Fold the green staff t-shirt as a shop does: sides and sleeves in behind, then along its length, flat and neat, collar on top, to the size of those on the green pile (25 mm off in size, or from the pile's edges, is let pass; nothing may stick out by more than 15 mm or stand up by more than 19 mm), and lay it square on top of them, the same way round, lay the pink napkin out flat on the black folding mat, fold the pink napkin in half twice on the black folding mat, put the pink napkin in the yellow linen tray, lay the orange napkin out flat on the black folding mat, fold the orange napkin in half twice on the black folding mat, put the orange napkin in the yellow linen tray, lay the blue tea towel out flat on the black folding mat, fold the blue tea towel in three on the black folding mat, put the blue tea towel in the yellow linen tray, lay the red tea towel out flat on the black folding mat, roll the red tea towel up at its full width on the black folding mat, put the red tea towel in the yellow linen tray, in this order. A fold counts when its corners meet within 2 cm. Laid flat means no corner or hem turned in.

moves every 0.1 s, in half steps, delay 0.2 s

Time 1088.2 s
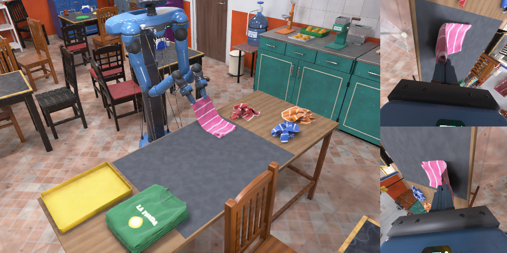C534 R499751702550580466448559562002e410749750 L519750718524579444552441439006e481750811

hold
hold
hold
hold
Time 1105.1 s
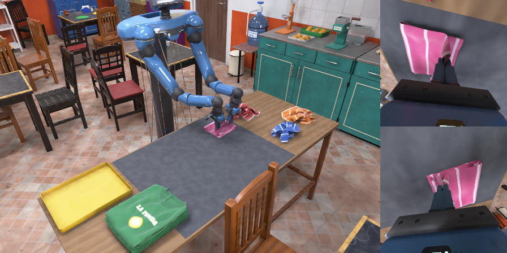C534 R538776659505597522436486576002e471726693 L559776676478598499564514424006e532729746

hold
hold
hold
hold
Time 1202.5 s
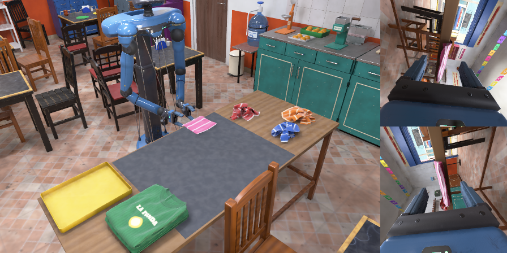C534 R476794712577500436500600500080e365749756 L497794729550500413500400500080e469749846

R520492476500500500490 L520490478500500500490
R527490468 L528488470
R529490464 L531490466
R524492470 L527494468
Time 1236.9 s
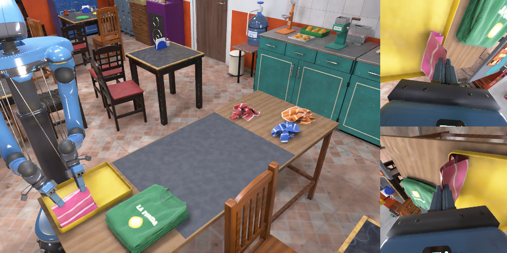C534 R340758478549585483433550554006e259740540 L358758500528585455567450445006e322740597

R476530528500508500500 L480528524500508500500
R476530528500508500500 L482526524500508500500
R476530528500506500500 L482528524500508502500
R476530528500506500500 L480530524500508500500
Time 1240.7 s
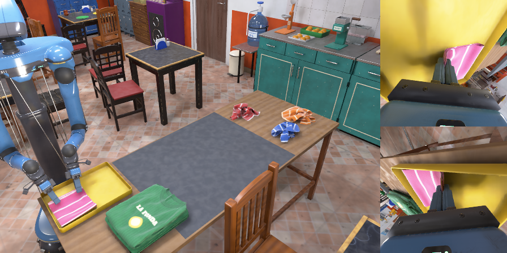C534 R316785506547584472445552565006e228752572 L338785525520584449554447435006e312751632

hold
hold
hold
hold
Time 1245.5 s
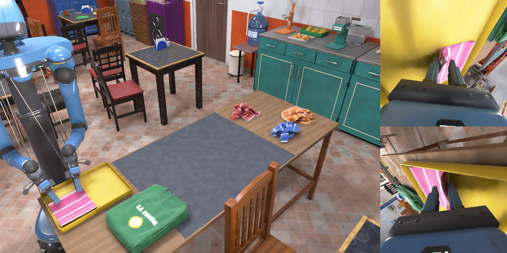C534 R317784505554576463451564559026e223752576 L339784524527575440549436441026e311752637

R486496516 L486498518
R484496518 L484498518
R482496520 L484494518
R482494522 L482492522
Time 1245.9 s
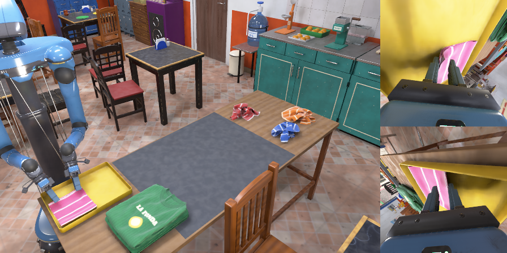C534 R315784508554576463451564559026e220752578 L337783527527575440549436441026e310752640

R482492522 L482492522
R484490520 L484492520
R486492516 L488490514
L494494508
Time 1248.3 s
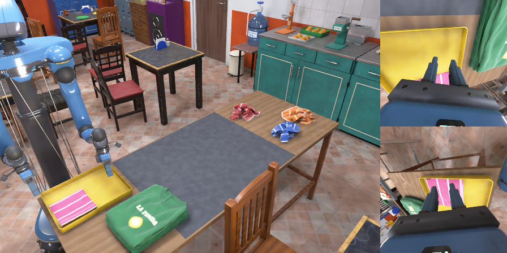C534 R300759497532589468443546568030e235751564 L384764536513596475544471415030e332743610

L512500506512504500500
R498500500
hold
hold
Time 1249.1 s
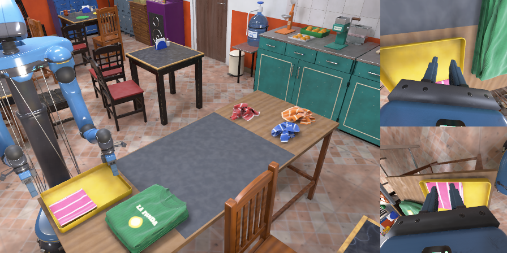C534 R299758496528591468442542570030e237751562 L389765538513598484540480411030e337740605

R502500502500500502500 B501512500
B502515500
R502498502 B502519500
L502500500 B502523500
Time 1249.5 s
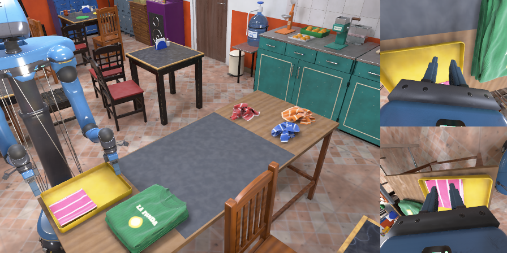C534 R302759498527591468442542570030e240751564 L393765541513598484540480411030e340740607

B503526500
B504528500
B504532500
B504535500
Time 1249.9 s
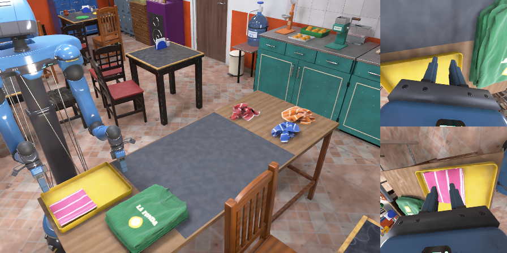C534 R311758504527591468442542570030e248751569 L402765546513598484540480411030e348740613

B504538500
B504541500
B505544500
B505547500
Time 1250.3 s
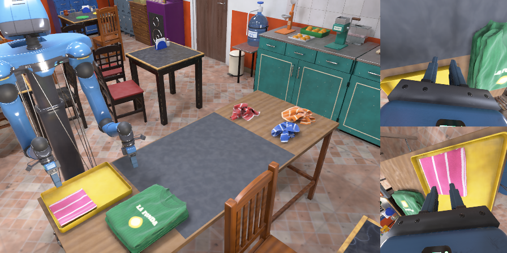C534 R325759513527591468442542570030e261751578 L415765555513598484541480411030e361740621

B505550500
B506552500
B506554500
B506557500
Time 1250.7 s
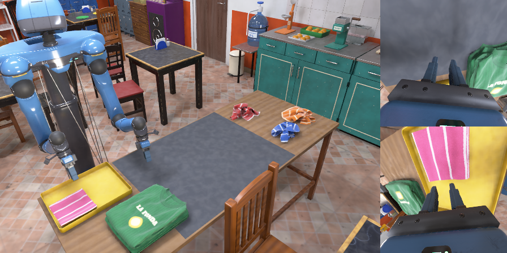C534 R343759525527591468442542570030e279751589 L433765567513598484541480411030e379740633

B507559500
B507561500
B507563500
B507564500
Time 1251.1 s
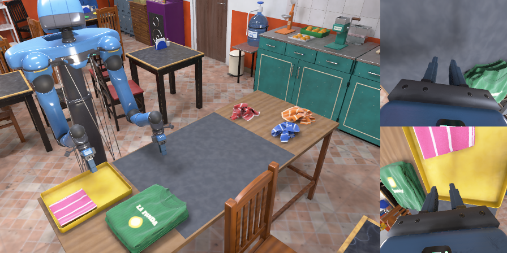C534 R364758539527591468442542570030e300751603 L455765581513598484541480411030e400740647

B507565500
B507567500
B508569500
B508570500
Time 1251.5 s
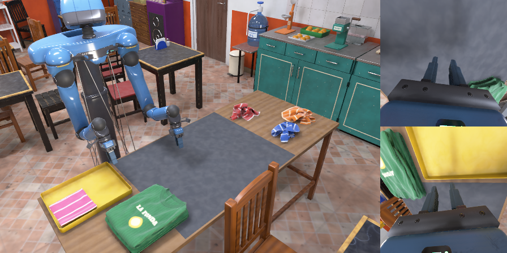C534 R388758555527591468442542570030e324751619 L479765597513598484541480411030e424740662

B508571500
B508571500
B508572500
B508572500
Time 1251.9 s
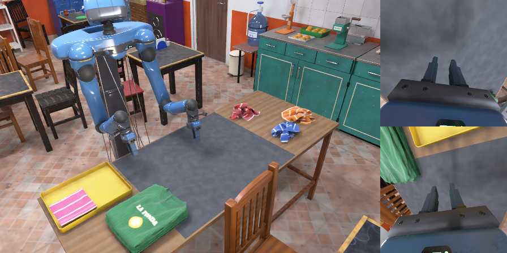C534 R415758572527591468442542570030e350751636 L505765614513598484541480411030e450740680

B508573500
B508573500
B508572500
B508572500
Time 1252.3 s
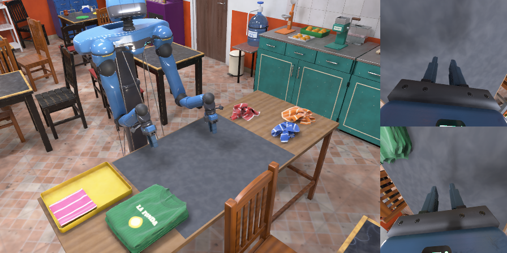C534 R442758590527591468442542570030e377751654 L532765632513598484541480411030e477740697

B508572500
B508571500
B508570500
B508569500
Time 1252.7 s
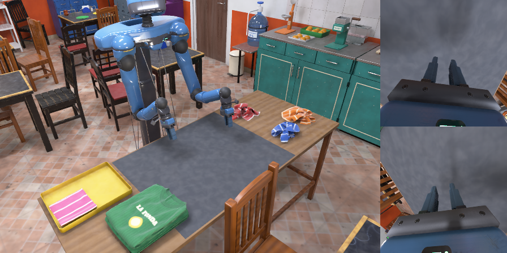C534 R469758608527591468442542570030e404751672 L559765650513598484541480411030e504740715

B507569500
B507568500
B507565500
B507564500
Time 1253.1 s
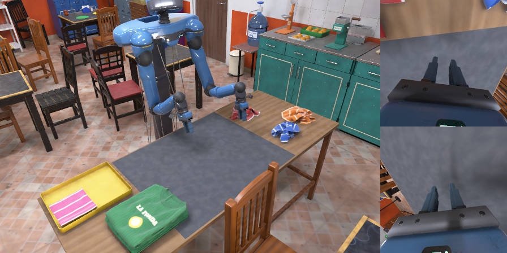C534 R495759625527591468442542570030e430751689 L585765667513598484541480411030e530740732

B507563500
B507560500
B507558501
B506557500
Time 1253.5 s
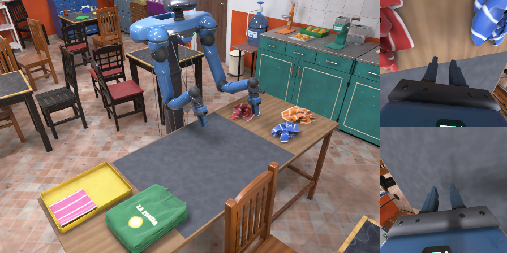C534 R518758640527591468442542570030e454751705 L609765683513598484541480411030e554740748

B506554500
B506551500
B505549500
B505547500
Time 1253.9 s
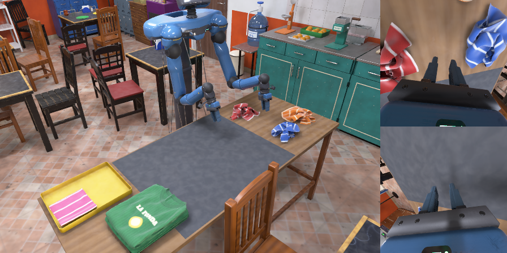C534 R539758654527591468442542570030e475751719 L630765697513598484541480411030e575740762

B505543500
B505540500
B504538500
B504535500
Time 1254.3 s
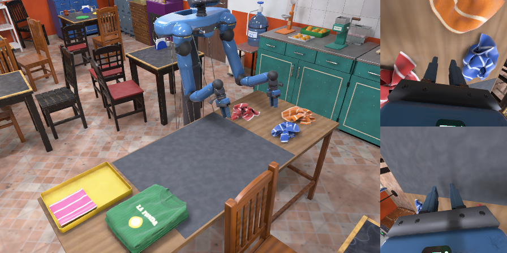C534 R556758665527591468442542570030e492751730 L647765708513598484541480411030e593740774

B503532500
B503528500
B503525500
B503522500
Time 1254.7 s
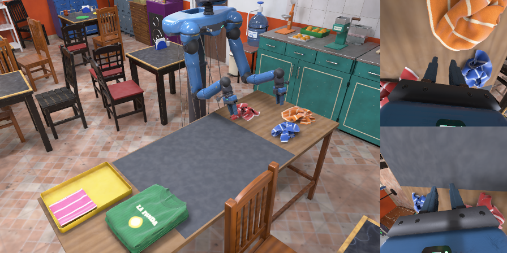C534 R569758674527591468442542570030e506751739 L659765716513598484541480411030e606740782

B502519500
B502515500
B501511500
B501508500
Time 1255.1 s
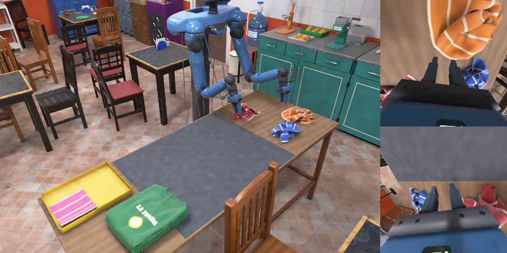C534 R577758679527591468442542570030e514751744 L667765721513598484541480411030e614740788

B500505500
hold
hold
B501501500
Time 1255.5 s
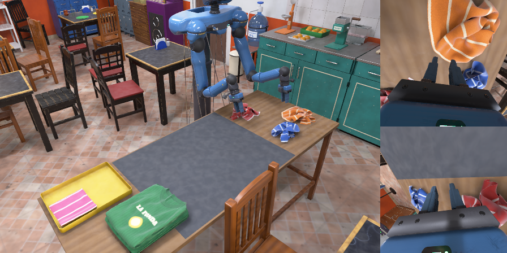C534 R579758681527591468442542570030e517751746 L670765723513598484541480411030e617740790

B501503500
B500504500
B500504500
B501505500
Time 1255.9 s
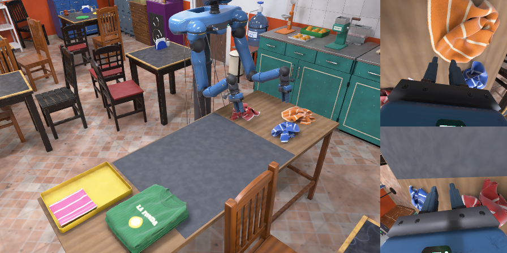C534 R580759681527591468442542570030e518751747 L670765723513598484541480411030e618740790

B501506500
B500507500
B501507500
B501508500
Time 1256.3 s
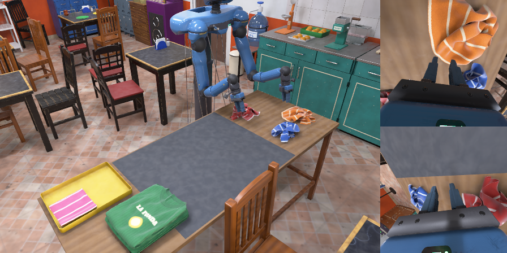C534 R582758682527591468442542570030e520751748 L672765725513598484541480411030e620740792

B501508500
B501509500
B501509500
B501510500
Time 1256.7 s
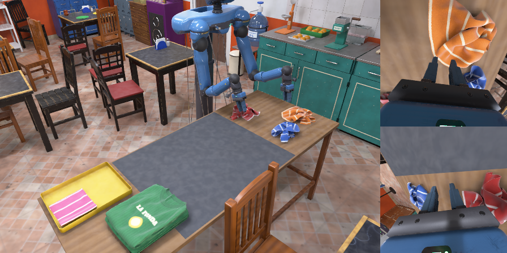C534 R585758684527591468442542570030e522751750 L675765727513598484541480411030e623740794

B501510500
B501511500
B501511500
B501511500
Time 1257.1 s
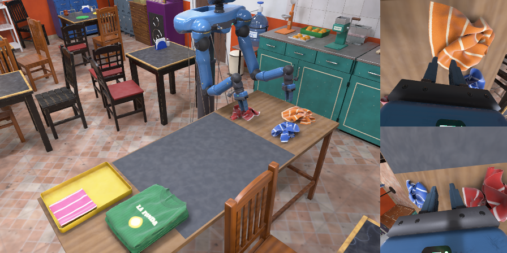C534 R588758687527591468442542570030e526751752 L679765729513598484541480411030e626740796

B501510500
B501510500
B502510500
B501510500
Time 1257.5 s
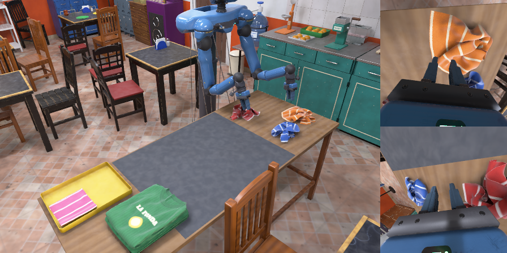C534 R592758689527591468442542570030e530751755 L683765732513598484541480411030e630740799

B501510500
B501509500
B501508500
B501508500
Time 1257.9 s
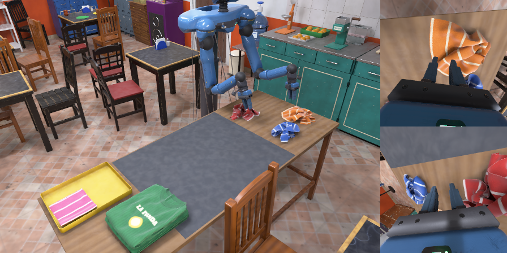C534 R596758692527591468442542570030e534751757 L686765734513598484541480411030e634740801

B501508500
B501507500
B501506500
B500505500
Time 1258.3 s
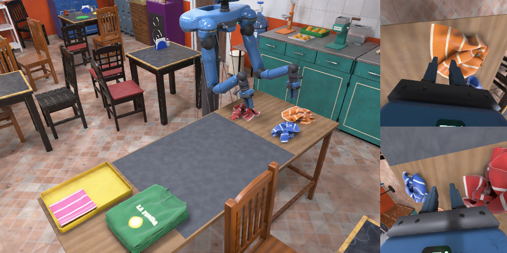C534 R599758693527591468442542570030e537751759 L689765736513598484541480411030e637740803

B500504500
B500503500
B501503500
hold
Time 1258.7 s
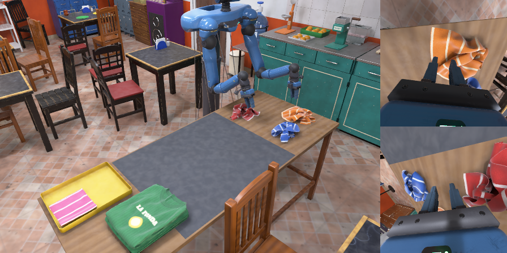C534 R601758695527591468442542570030e539751761 L691765737513598484541480411030e639740804

hold
hold
hold
hold
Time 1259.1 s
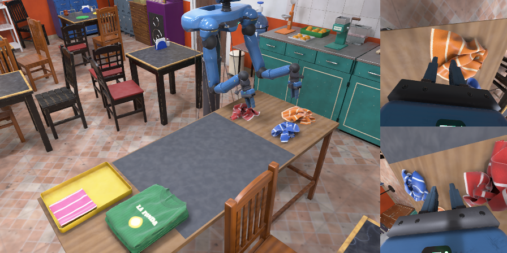C534 R602758695527591468442542570030e540751761 L692765737513598484541480411030e640740805

hold
hold
hold
hold
hold
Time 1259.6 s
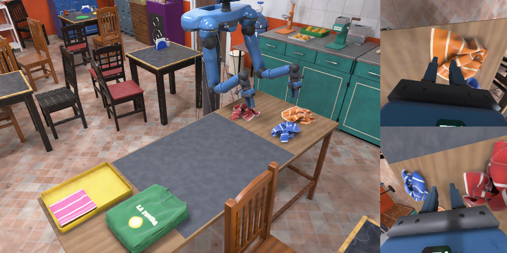C534 R601758695527591468442542570030e539751761 L692765737513598484541480411030e640740805

hold
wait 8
L514516506506498506511
L530536514512496510522
L542550517514496512500
